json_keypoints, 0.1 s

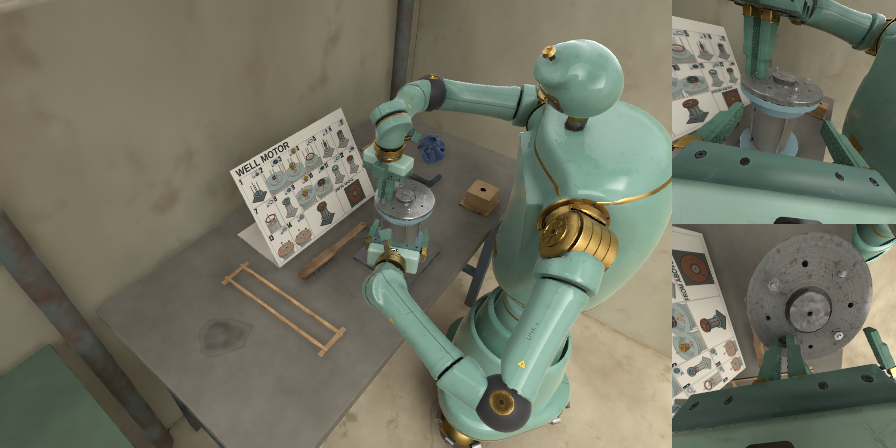R 460 41 236, 0 0 -100, -93 37 0, 9. L 407 119 199, -3 -99 -14, -100 3 0, 108. Base. Camera 374 871 952, 18 -69 -70, -97 -24 -1
{"right": {"points": [459.9, 41.4, 356.2, 473.4, 35.5, 236.2, 446.1, 46.5, 236.2]}, "left": {"points": [411.5, 238.2, 215.7, 343.2, 121.7, 199.1, 471.5, 117.2, 199.5]}, "base": [0.0, 0.0, 0.000]}

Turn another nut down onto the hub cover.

{"right": {"points": [459.9, 40.9, 356.7, 472.2, 35.4, 236.7, 447.2, 45.4, 236.7]}, "left": {"points": [411.3, 238.2, 215.9, 343.0, 121.6, 199.3, 471.3, 117.2, 199.7]}, "base": [-0.1, 0.0, 0.000]}
